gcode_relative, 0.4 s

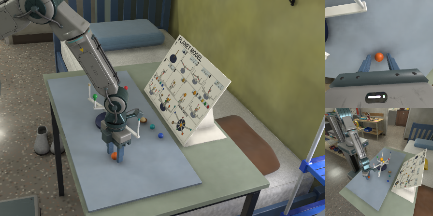R 537 -215 28, -1 0 -100, 39 -92 0, 45. Base. Camera 327 -1138 865, 31 77 -56, 95 -31 9

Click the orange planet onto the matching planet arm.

G91 G1 X0.6 Y0.0 Z-1.0 A0.0 B0.0 C0.0 S5.2
